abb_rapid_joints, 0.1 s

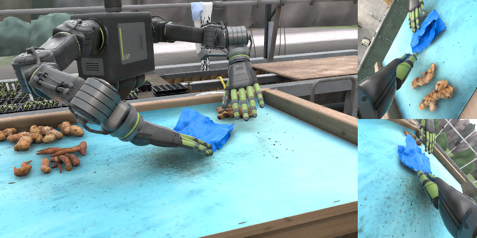R joints 67 63 -65 49 123 -78 -83, 517 -478 874, 7 11 -99, 49 86 13, 31, tips 56 104 74, 27 143 97, 5 156 99, -17 143 100, -40 123 85. L joints 84 -3 -83 58 79 -57 -13, 571 -145 918, 14 9 -99, -35 94 4, 30, tips 54 -102 77, 26 -142 99, 4 -154 102, -17 -143 100, -39 -123 85. Torso joints 377. Camera 843 -971 1181, -48 82 -31, 87 49 -5
T_ROB_R: MoveAbsJ [66.5,63.1,-64.8,48.9,123.4,-77.7,-83.4], vmax, fine, tool0;
T_ROB_R: g_MoveTo 30.5;
T_ROB_R: Set_thumb [55.7,104.0,74.2];
T_ROB_R: Set_index [27.0,143.3,97.0];
T_ROB_R: Set_middle [4.7,155.9,98.9];
T_ROB_R: Set_ring [-17.4,143.3,99.8];
T_ROB_R: Set_little [-39.7,122.8,85.1];
T_ROB_L: MoveAbsJ [84.2,-2.6,-82.9,57.6,79.3,-57.0,-12.9], vmax, fine, tool0;
T_ROB_L: g_MoveTo 30.3;
T_ROB_L: Set_thumb [54.3,-102.4,77.1];
T_ROB_L: Set_index [25.9,-141.5,98.8];
T_ROB_L: Set_middle [4.1,-153.9,102.0];
T_ROB_L: Set_ring [-17.3,-143.0,99.6];
T_ROB_L: Set_little [-39.5,-122.8,85.0];
Set_torso [376.9];

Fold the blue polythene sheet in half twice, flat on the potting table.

T_ROB_R: MoveAbsJ [67.4,63.0,-65.4,49.2,122.0,-78.1,-82.3], vmax, fine, tool0;
T_ROB_R: g_MoveTo 28.6;
T_ROB_R: Set_thumb [55.8,104.3,74.3];
T_ROB_R: Set_index [26.3,141.9,98.8];
T_ROB_R: Set_middle [4.8,153.7,101.6];
T_ROB_R: Set_ring [-17.4,144.3,98.8];
T_ROB_R: Set_little [-39.7,122.7,85.2];
T_ROB_L: MoveAbsJ [86.4,-1.3,-86.0,62.8,80.0,-56.2,-7.6], vmax, fine, tool0;
T_ROB_L: g_MoveTo 30.8;
T_ROB_L: Set_thumb [54.3,-101.9,78.0];
T_ROB_L: Set_index [26.0,-141.6,98.8];
T_ROB_L: Set_middle [4.2,-153.8,102.1];
T_ROB_L: Set_ring [-17.6,-142.6,99.3];
T_ROB_L: Set_little [-39.5,-122.1,85.8];
Set_torso [372.0];
